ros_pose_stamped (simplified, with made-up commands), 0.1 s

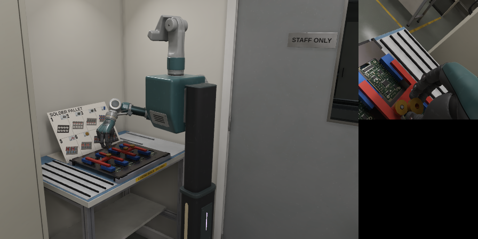R 470 79 117, -2 3 -100, -43 90 4, 19, tips 15 29 125, 24 61 125, 6 64 125, -10 43 56, -22 42 51. Base. Camera -848 903 669, 67 -70 -26, -71 -70 2
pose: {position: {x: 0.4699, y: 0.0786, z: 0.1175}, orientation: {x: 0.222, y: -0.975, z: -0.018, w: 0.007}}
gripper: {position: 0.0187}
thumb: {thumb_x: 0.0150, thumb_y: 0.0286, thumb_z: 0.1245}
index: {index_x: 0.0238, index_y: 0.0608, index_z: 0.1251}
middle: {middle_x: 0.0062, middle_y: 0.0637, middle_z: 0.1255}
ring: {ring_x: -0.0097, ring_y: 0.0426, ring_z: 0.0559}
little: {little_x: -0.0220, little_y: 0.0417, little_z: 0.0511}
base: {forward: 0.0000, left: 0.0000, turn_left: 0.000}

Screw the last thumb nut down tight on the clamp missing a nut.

pose: {position: {x: 0.4577, y: 0.1225, z: 0.1091}, orientation: {x: 0.288, y: -0.957, z: -0.022, w: 0.009}}
gripper: {position: 0.0039}
thumb: {thumb_x: 0.0158, thumb_y: 0.0419, thumb_z: 0.1207}
index: {index_x: 0.0234, index_y: 0.0560, index_z: 0.1240}
middle: {middle_x: 0.0060, middle_y: 0.0559, middle_z: 0.1227}
ring: {ring_x: -0.0099, ring_y: 0.0420, ring_z: 0.0563}
little: {little_x: -0.0216, little_y: 0.0414, little_z: 0.0514}
